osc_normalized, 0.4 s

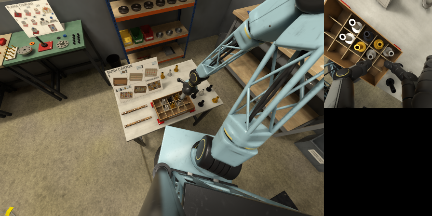R 494 149 147, 12 16 -98, 93 -36 6, 31, tips 0 -28 175, 30 125 157, 0 26 178, -30 125 157. Base. Head 13 65. Camera -1 217 887, 42 9 -90, 22 -98 0

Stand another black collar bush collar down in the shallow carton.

[0.178, -0.204, 0.004, 0.112, -0.042, 0.137, 0.59, 0.000, 0.000, 0.000, 0.000, 0.000, 0.000, 0.000, 0.000, 0.000, 0.000, 0.000, 0.000, 0.000, 0.000, 0.000, 0.000, 0.000]
